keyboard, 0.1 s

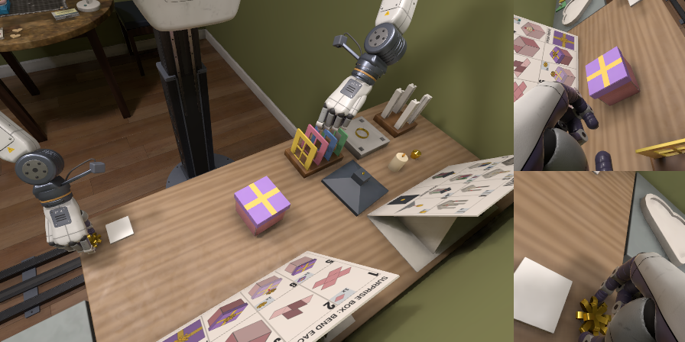R -377 671 252, 0 100 0, 40 0 -92, 23, tips 15 19 124, 16 71 125, 6 44 71, -10 40 63, -21 40 56. L 228 467 510, 0 100 0, 70 0 71, 15, tips 17 -25 106, 17 -68 108, 6 -44 74, -10 -40 66, -22 -39 60. Camera 687, 6 80 60, 100 -8 0

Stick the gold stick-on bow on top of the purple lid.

R> r4 x15 little -1 0 -1
